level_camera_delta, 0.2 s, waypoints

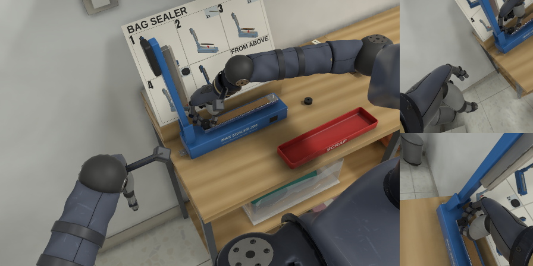R -73 721 685, 0 100 0, -92 0 39, 23, tips 17 28 124, 24 67 125, 6 66 125, -10 40 62, -21 39 56. L -236 626 409, 0 100 0, 41 0 -91, 70, tips 15 -4 125, 24 -89 126, 6 -89 125, -10 -40 66, -22 -39 60. Base. Camera 810, -9 74 66, 99 12 0

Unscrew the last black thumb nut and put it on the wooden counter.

R499500498500548500504t500499500i500501500m500501500r500500500l500500500 L500500500500500500501t500500500i500500500m500500500r500500501l501500500 B500500500
